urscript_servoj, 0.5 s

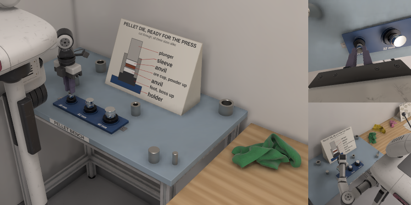R joints -94 93 85 133 85 92 140, 552 162 74, 0 1 -100, 0 -100 -1, 18. Torso joints 632. Base. Camera -449 -1058 992, 66 52 -54, 62 -79 0
servoj([-1.6368, 1.6192, 1.4820, 2.3209, 1.4835, 1.6086, 2.4512])
rq_move(214)
set_torso([0.632])
set_base([0.000, 0.000, 0.0000])

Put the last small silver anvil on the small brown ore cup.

servoj([-1.6370, 1.6131, 1.4976, 2.3228, 1.4992, 1.6010, 2.4508])
rq_move(179)
set_base([0.000, 0.000, -0.0001])
